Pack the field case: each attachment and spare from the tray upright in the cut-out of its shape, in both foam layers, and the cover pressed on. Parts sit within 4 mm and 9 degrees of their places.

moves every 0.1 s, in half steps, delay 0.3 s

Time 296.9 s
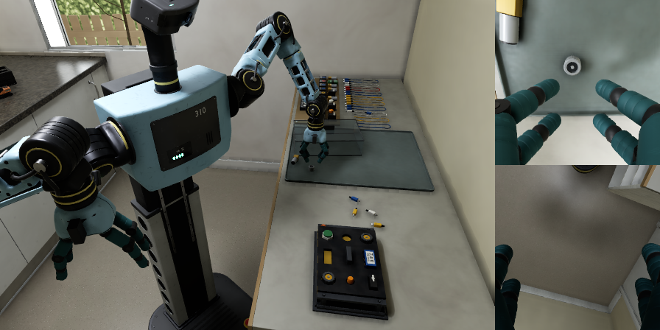C535 R433613346500600500599500515112t519434631i519566631m481566631r481434631e365591355 L554698539501600500598499481032t519524631i519476631m481476631r481523631e517576550

hold
hold
hold
hold
hold
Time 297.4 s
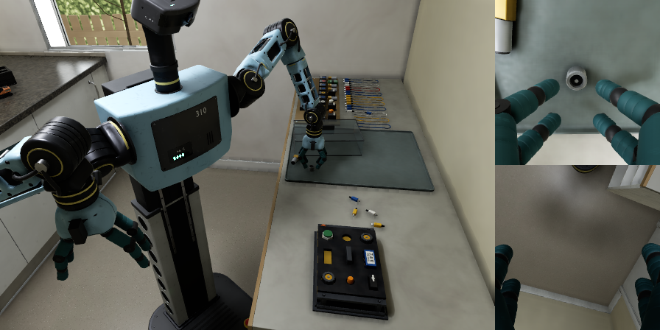C535 R433613346500600500599500515112t519434631i519566631m481566631r481434631e365591355 L554705540500600500598500481032t519524631i519476631m481476631r481523631e522581549

hold
L498500498
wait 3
L498506498
L496512498
L496518498500500502500
L496522500
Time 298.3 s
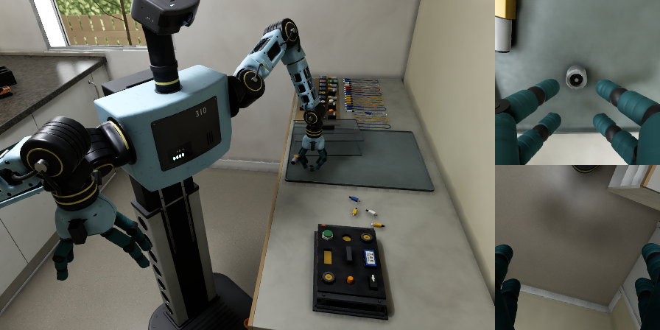C535 R433613346500600500599500515112t519434631i519566631m481566631r481434631e365591355 L554705539500600500598500481032t519524631i519476631m481476631r481523631e522581549

L496524498
L498522500
L500516500
L500510502
hold
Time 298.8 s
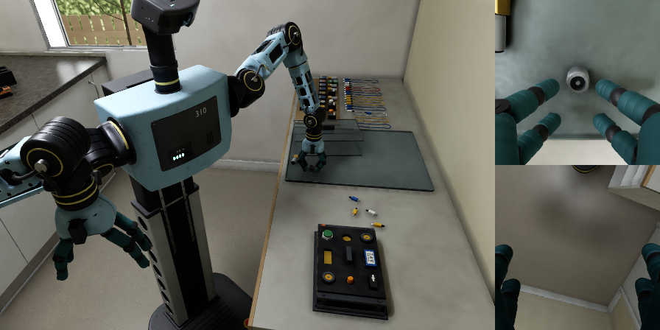C535 R433613346500600500599500515112t519434631i519566631m481566631r481434631e365591355 L553709539499600500598501481032t519524631i519476631m481476631r481523631e525584548

hold
hold
Lt500495500i500506500m500505500r500495500
Lt500490500i500510500r500491500
Lt500493500i500505500m500505500r500496500
Lt500496500i500505500m500505500r500496500
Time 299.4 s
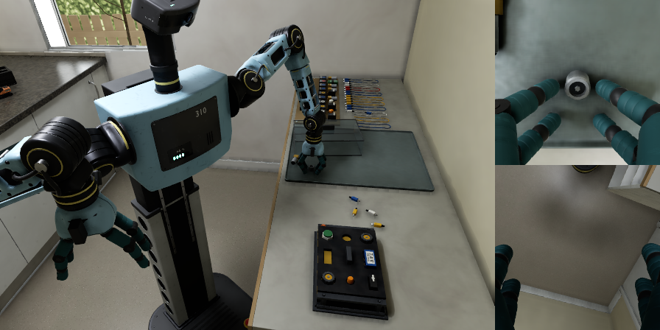C535 R433613346500600500599500515112t519434631i519566631m481566631r481434631e365591355 L553712539499600500598500481032t519524631i519476631m481476631r481523631e527586548

Lt500502500i500500499m500505500r500496500
Lt500499500i500502499m500501500r500499500
Lt500494498i500509497m500506498r500494498
Lt500489496i500515495m500512495r500489495
Lt500487495i500519493m500516493r500485493
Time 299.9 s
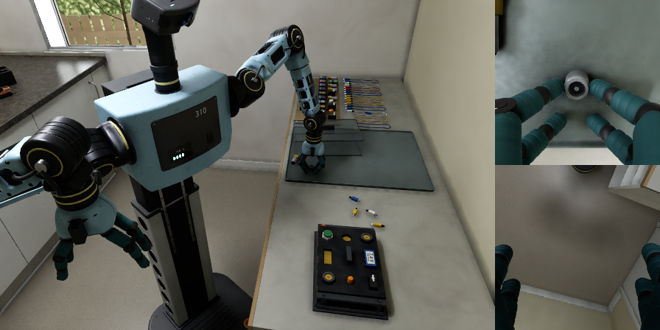C535 R433613346500600500599500515112t519434631i519566631m481566631r481434631e365591355 L553712539500600500598500481021t519518631i519481632m481482631r481517631e527586548

hold
Lt500488496i500519493m500507497r500493497
L498486500e486494507
L498470500
L500450500
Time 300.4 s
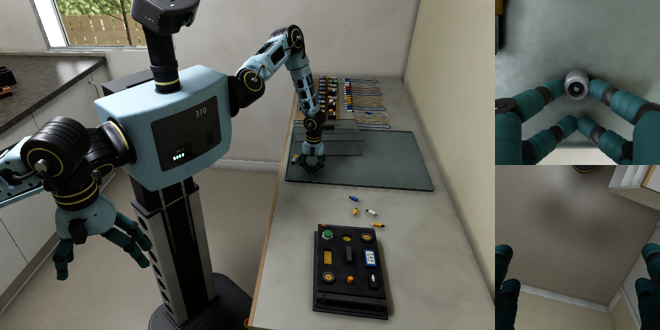C535 R433613346500600500599500515112t519434631i519566631m481566631r481434631e365591355 L553712539500600500598500481018t519516630i519482631m481494627r481506627e527586548

L500434498
L507418484
L514412465
L530428436500498500500
L544452413e510498497
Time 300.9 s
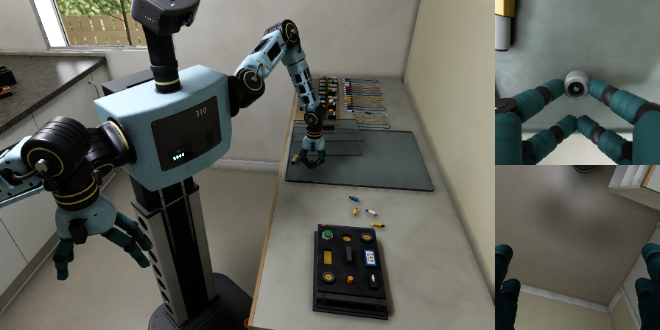C535 R433613346500600500599500515112t519434631i519566631m481566631r481434631e365591355 L554704539500600500598500481018t519516630i519482631m481494627r481506627e522581549

L553474395498498500500
L558484386498498500500
L558490382
L556490379
L544492377498498498500
